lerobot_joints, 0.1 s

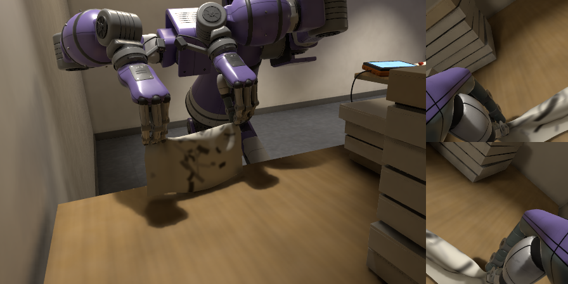R joints 10 92 38 115 86 -63 17, 497 -368 137, 0 0 -100, 98 20 0, 0, tips 15 38 124, 21 47 125, 5 45 124, -13 47 122. L joints 140 -14 -89 88 68 -102 110, 462 -194 138, 0 0 -100, -98 -20 0, 0, tips 19 -42 123, 20 -57 125, 5 -46 125, -12 -47 122. Torso joints 244. Camera 1079 -459 331, -89 30 -34, 34 94 -6
{"right_j1.pos": 10.2, "right_j2.pos": 91.6, "right_j3.pos": 37.6, "right_j4.pos": 115.0, "right_j5.pos": 86.0, "right_j6.pos": -63.3, "right_j7.pos": 16.7, "right_grip.pos": 0, "right_thumb_x.pos": 15.0, "right_thumb_y.pos": 37.6, "right_thumb_z.pos": 123.7, "right_index_x.pos": 21.0, "right_index_y.pos": 47.1, "right_index_z.pos": 124.6, "right_middle_x.pos": 4.7, "right_middle_y.pos": 45.4, "right_middle_z.pos": 124.4, "right_ring_x.pos": -12.5, "right_ring_y.pos": 47.0, "right_ring_z.pos": 122.1, "left_j1.pos": 139.7, "left_j2.pos": -14.3, "left_j3.pos": -89.4, "left_j4.pos": 87.6, "left_j5.pos": 67.6, "left_j6.pos": -102.2, "left_j7.pos": 110.1, "left_grip.pos": 0, "left_thumb_x.pos": 18.6, "left_thumb_y.pos": -42.4, "left_thumb_z.pos": 122.9, "left_index_x.pos": 19.9, "left_index_y.pos": -56.6, "left_index_z.pos": 124.9, "left_middle_x.pos": 5.0, "left_middle_y.pos": -45.6, "left_middle_z.pos": 124.5, "left_ring_x.pos": -12.5, "left_ring_y.pos": -47.3, "left_ring_z.pos": 122.0, "t1.pos": 244.3}

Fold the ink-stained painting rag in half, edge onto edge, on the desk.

{"right_j1.pos": 7.5, "right_j2.pos": 96.8, "right_j3.pos": 35.7, "right_j4.pos": 112.0, "right_j5.pos": 87.5, "right_j6.pos": -57.6, "right_j7.pos": 17.4, "right_grip.pos": 0, "right_thumb_x.pos": 21.1, "right_thumb_y.pos": 76.4, "right_thumb_z.pos": 101.9, "right_index_x.pos": 18.0, "right_index_y.pos": 23.3, "right_index_z.pos": 111.3, "right_middle_x.pos": 5.1, "right_middle_y.pos": 34.7, "right_middle_z.pos": 117.9, "right_ring_x.pos": -12.5, "right_ring_y.pos": 47.0, "right_ring_z.pos": 122.1, "left_j1.pos": 138.8, "left_j2.pos": -13.3, "left_j3.pos": -90.3, "left_j4.pos": 85.6, "left_j5.pos": 66.2, "left_j6.pos": -100.2, "left_j7.pos": 107.6, "left_grip.pos": 0, "left_thumb_x.pos": 20.9, "left_thumb_y.pos": -77.6, "left_thumb_z.pos": 101.8, "left_index_x.pos": 19.9, "left_index_y.pos": -34.9, "left_index_z.pos": 115.2, "left_middle_x.pos": 4.9, "left_middle_y.pos": -35.6, "left_middle_z.pos": 118.2, "left_ring_x.pos": -12.5, "left_ring_y.pos": -47.8, "left_ring_z.pos": 122.0, "t1.pos": 244.3}
